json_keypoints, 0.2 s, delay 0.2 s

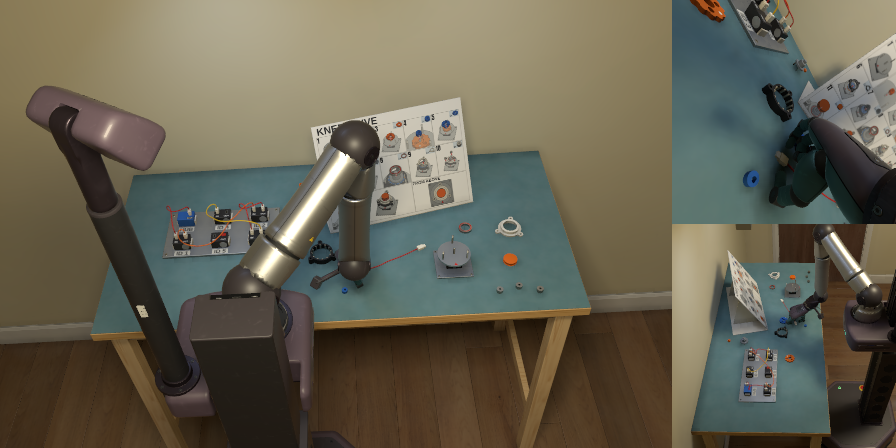R 388 -193 -2, 15 -22 -96, 94 34 7, 22, tips 16 20 106, 17 72 107, 6 43 73, -10 41 62, -21 39 57. Base. Camera -791 -227 1429, 69 4 -72, -1 -100 -7
{"arm": {"points": [370.4, -166.6, 113.4, 368.3, -200.3, -3.7, 408.1, -185.8, -0.9], "thumb": [15.7, 19.9, 106.0], "index": [16.8, 71.6, 107.4], "middle": [6.3, 43.2, 73.0], "ring": [-9.9, 40.8, 62.0], "little": [-21.3, 39.0, 57.5]}, "base": [0.0, 0.0, 0.000]}

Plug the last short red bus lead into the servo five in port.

{"arm": {"points": [369.4, -167.2, 111.6, 368.8, -200.3, -5.5, 406.2, -186.7, -2.7], "thumb": [19.6, 22.1, 105.5], "index": [17.1, 70.0, 107.2], "middle": [6.3, 43.5, 73.4], "ring": [-9.9, 39.8, 65.8], "little": [-20.8, 38.8, 59.2]}, "base": [-0.2, -0.1, 0.000]}
